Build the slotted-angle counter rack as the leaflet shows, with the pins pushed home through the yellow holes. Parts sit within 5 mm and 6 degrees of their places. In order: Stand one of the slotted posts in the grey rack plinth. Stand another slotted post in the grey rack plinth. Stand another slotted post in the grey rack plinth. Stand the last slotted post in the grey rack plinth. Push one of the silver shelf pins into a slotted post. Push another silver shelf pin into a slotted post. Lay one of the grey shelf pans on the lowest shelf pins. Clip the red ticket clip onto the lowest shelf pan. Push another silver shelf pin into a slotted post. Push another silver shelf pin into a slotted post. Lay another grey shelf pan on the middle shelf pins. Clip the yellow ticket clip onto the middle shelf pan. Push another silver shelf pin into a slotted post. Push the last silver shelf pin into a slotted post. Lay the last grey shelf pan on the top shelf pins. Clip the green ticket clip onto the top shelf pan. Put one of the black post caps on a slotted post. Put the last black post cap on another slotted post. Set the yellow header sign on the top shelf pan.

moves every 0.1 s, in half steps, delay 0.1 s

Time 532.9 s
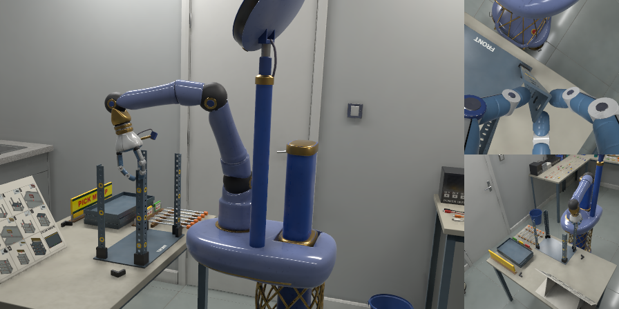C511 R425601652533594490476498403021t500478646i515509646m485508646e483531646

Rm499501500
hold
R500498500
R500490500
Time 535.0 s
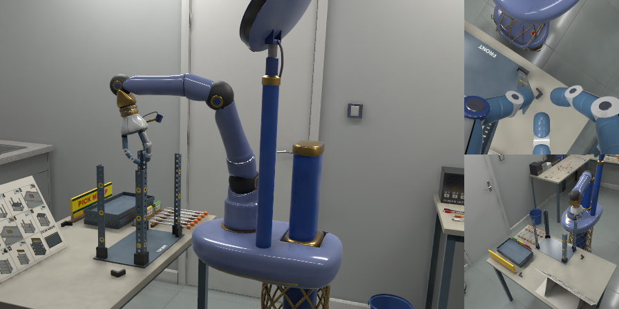C511 R432586651533594490476498403022t500481646i517509646m484510646e492530648

B457490500
B451489500
B446488500
B441486500
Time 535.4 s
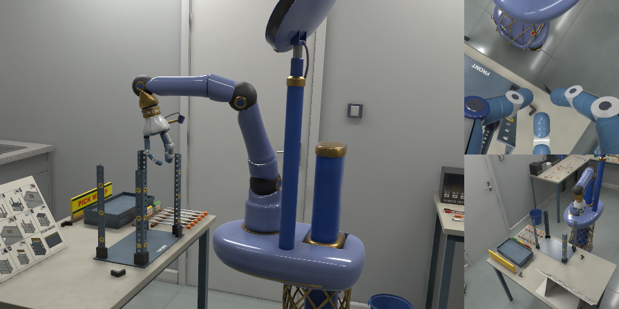C511 R454586649533594490476498403022t500481646i517509646m484510646e513530646

B437485500
B436485500
B432485500
B433485500
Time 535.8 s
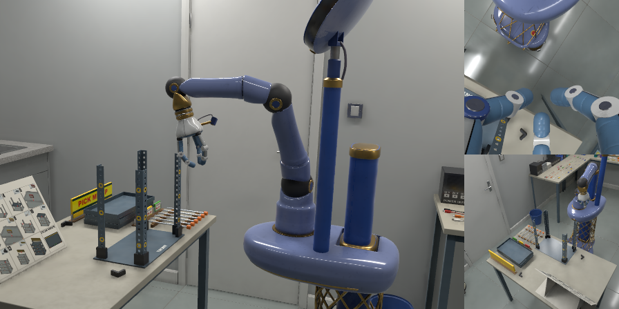C511 R479586646533594490476498403022t500481646i517509646m484510646e535530644

B431484500
B434485500
B437486499
B439486499
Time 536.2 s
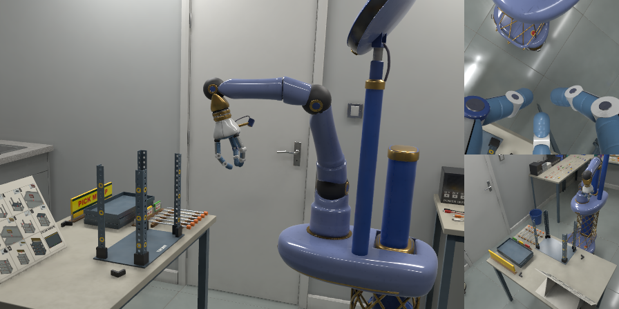C511 R513586643533594490476498403022t500481646i517509646m484510646e573530639

B446487500
B451488500
B456490500
B462492500
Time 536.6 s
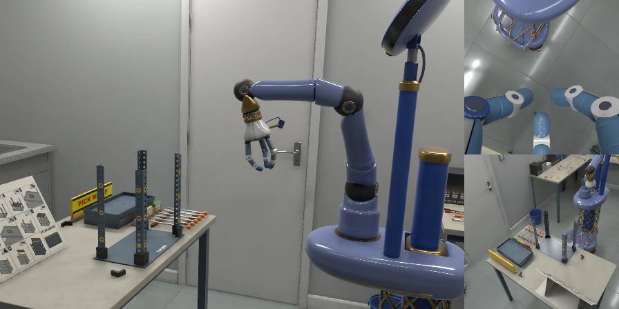C511 R536586640532594490476498403022t500481646i517509646m484510646e595530637

B471493500
B478495500
B486497500
hold
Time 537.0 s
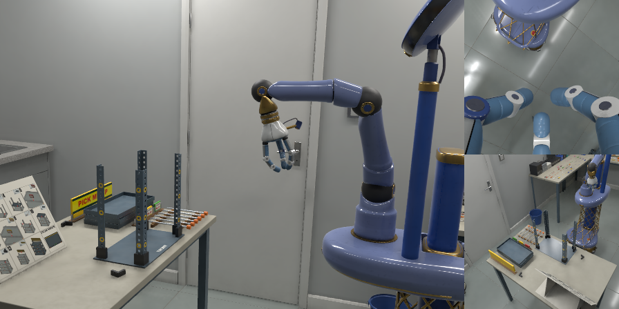C511 R546586639532594490476498403022t500481646i517509646m484510646e604530636

hold
hold
hold
hold
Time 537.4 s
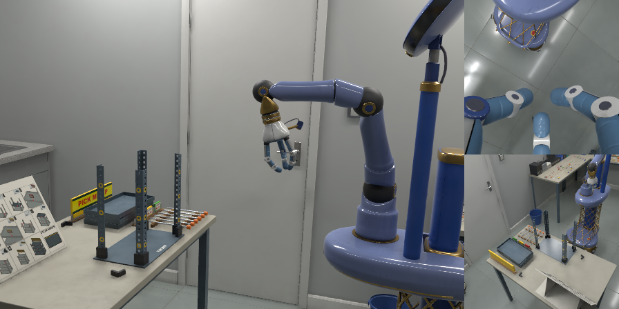C511 R546586639533594490476498403022t500481646i517509646m484510646e606530636

hold
Rt500499501i500500501
Rt500491503i508505503m492504503
Rt500470506i525515506m475515506
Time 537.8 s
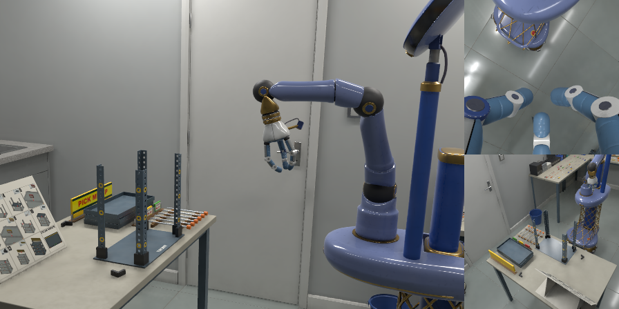C511 R546586639532594490476498403023t500481647i517510647m483510646e606530636

Rt500454504i543525503m457525503
Rt500449498i546526498m454527498
Ri533519494m467519494
Rt500480495
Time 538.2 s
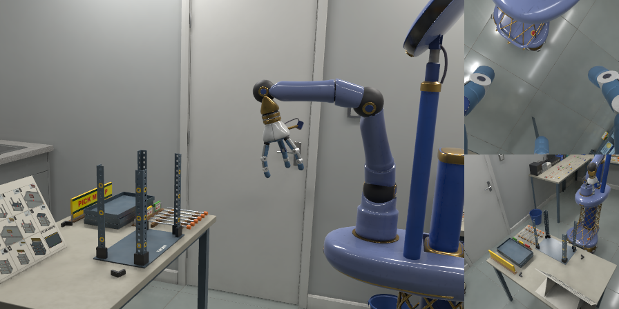C511 R546586639532594490476498403133t500425649i565537649m435537650e606530636

hold
hold
hold
R497500503500502503500t500501500
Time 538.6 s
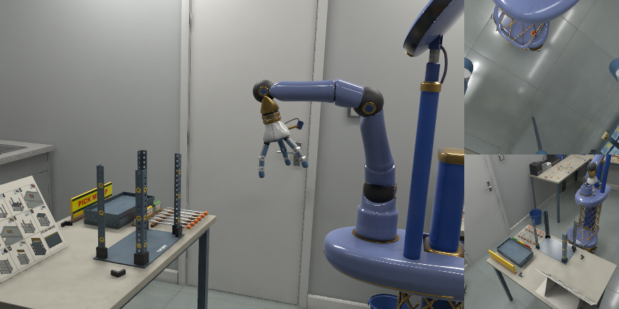C511 R546586639532594490476498403142t500417647i571541646m430541647e606530636

R492500512502506507500t500501500
R485498522505512513500
R476496535508520521500
R466496548509528528500
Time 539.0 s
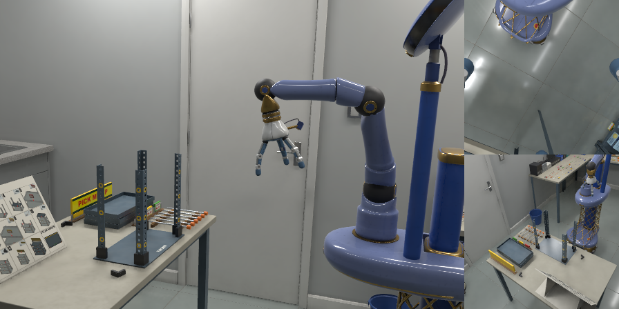C511 R542586644522597491467499406142t500418647i571541646m429541646e608528638

R458494559507534534500
R450490574507542539500
R445488594507550545500e538482547
R440488608503554549500e540480560
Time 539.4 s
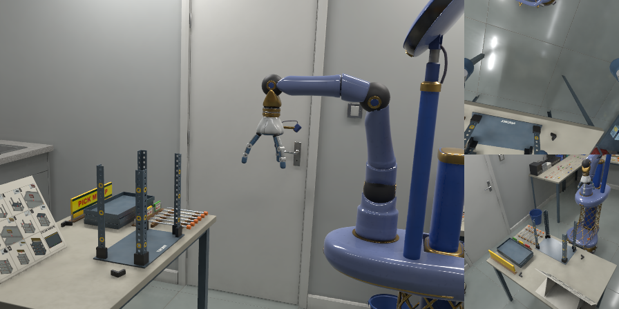C511 R530585659492599493441490420142t500418647i571541646m429541646e614525645

R439490621499558551500e536484564
R439496632496562551500e531488567
R441506642490564551500e524492571
R443518649486566553500
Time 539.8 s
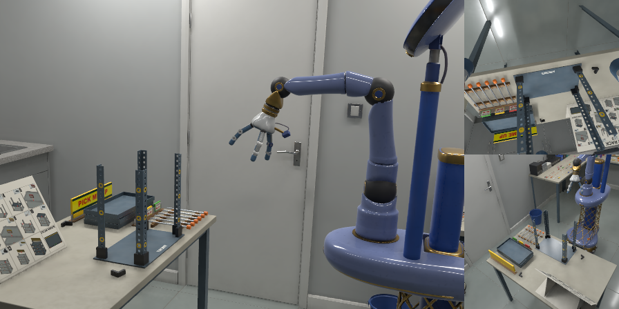C511 R515584687454589501420460455142t500418647i571541646m429541646e621522661

R448534649485564551500e504502569
R458550644482564549500e494508571
R468570634479560549500e484514573
R479586620478556547500
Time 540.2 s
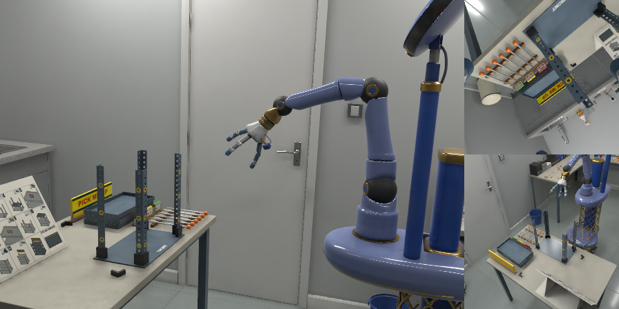C511 R504593715432572515427432495142t500418647i571541646m429541646e620523674

R489598599479550543500
R498604578479544540500e455528562
R508610559477540539500e448532555
R514610535476532538500e439536550
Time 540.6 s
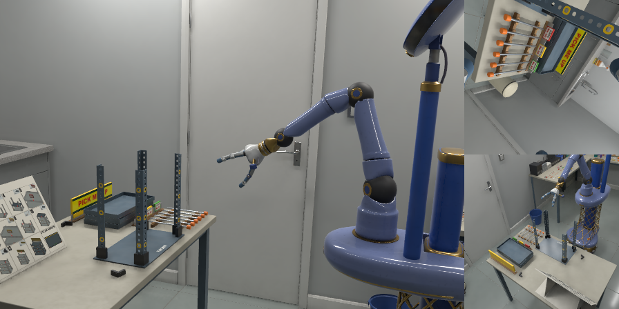C511 R500616737420551531460415535142t500418647i571541646m429541646e610531693

R516604515474526536500e435540543
R515602495467524535500e429548538
R512602478459520535500e423554532
R510590469459516533500e426556527
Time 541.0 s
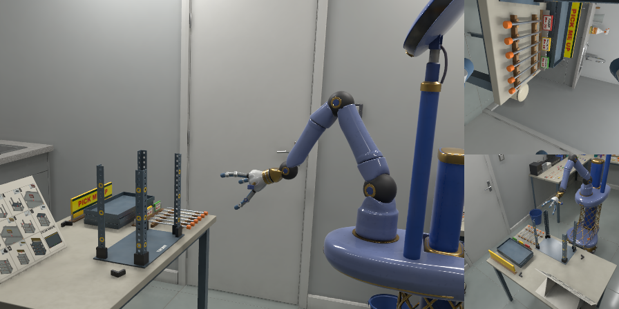C511 R502635738415539535487419557142t500418647i571541646m429541646e599538700

R512578464460512528500e433554519
R513568463461508524500e440550512
R513554466467504521500e449544505
R513542468474502516500e458538501
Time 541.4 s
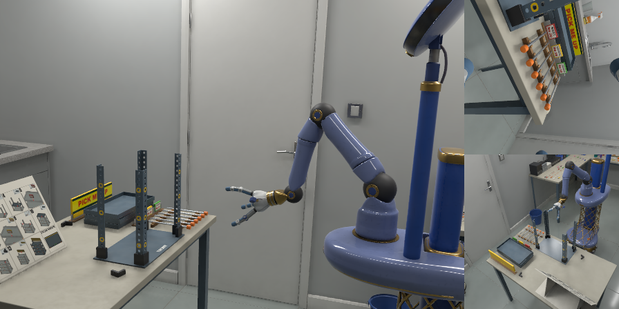C511 R504651730410531531507440580142t500418647i571541646m429541646e584549704

R510532474479502511500e467530500
R508522483485502508500e479522499
R505512491e487514499
R503504497497500503500e496504499
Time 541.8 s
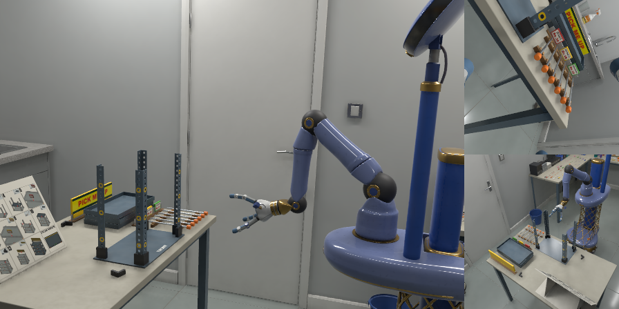C511 R507657725408528528512453587142t500418647i571541646m429541646e576557704

Re497502500
hold
hold
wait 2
R493502502t500505500i495497500m505497500
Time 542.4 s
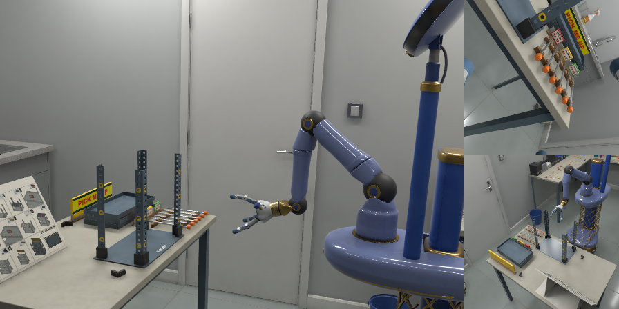C511 R507657725408528528512454588142t500418647i571541646m429541646e576557704

R482506505t500511500i490494500m510494500
R473508508t500511500i490494500m510494500
R468510511t500510500i490494500m510494500
R466512512t500507500i490494500m510494500
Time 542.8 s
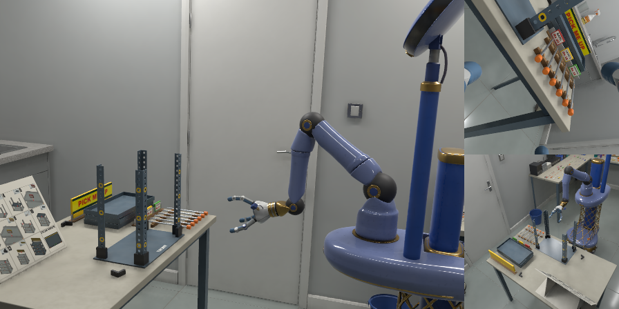C511 R503658726408528528512454588127t500428647i562536647m438536647e575559704

R465514511t500506500i490494500m510494500
R464512513t500505499i490494500m510494500
R464512513t500506499i490494500m510494500
R465512511t500507500i490494500m510494500
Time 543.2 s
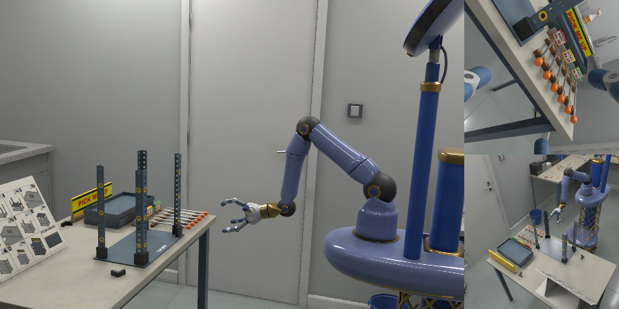C511 R494661729408528528512453588101t500437647i549528647m451528647e571564705

R466512512t500508500i490494500m510494500
R466510512t500509500i490494500m510494500
R465512511t500509500i490494500m510494500
R465512511t500509500i489494500m511494500
